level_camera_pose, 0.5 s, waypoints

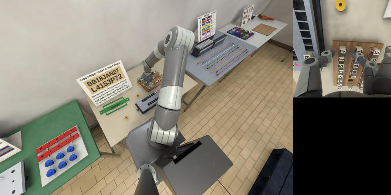R 8 802 647, -1 100 0, -61 -1 79, 40, tips 0 -33 176, 30 124 157, 0 30 178, -30 122 159. Base. Camera 871, 0 85 53, 100 0 0
R502701412499600500439499579040t500500500i500500500m500500500r500500500 B500500500

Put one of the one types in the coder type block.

R502704412499600501439499579016t500512500m500488500r500503497
